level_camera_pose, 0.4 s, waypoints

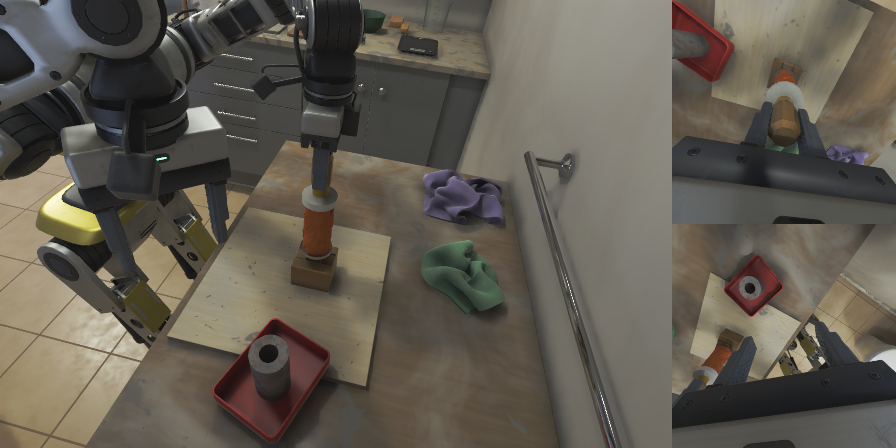R -133 275 274, 0 100 0, -86 0 -51, 76. L 7 334 492, 0 100 0, 14 0 99, 31. Base. Camera 572, 6 66 75, 100 -8 0
R467569318500600500414500449076 L502583373500600500514500599031 B500500500

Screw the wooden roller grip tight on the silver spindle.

R467569319500600500414500449076 L502583373500600500585500553022
